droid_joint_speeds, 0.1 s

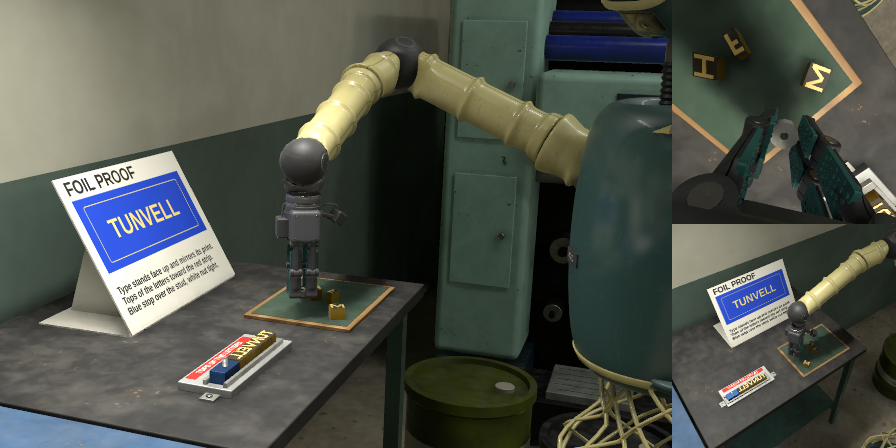R joints 118 26 60 106 -69 -68 -121, 693 -10 67, 0 1 -100, -18 98 1, 25. Torso joints 555. Base. Camera 633 1560 536, 0 -98 -22, -100 -1 2

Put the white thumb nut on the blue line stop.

[-0.18, -0.44, 0.23, -0.48, 0.11, -0.15, -0.21, 0.86, -0.007, 0.000, 0.000, 0.00]
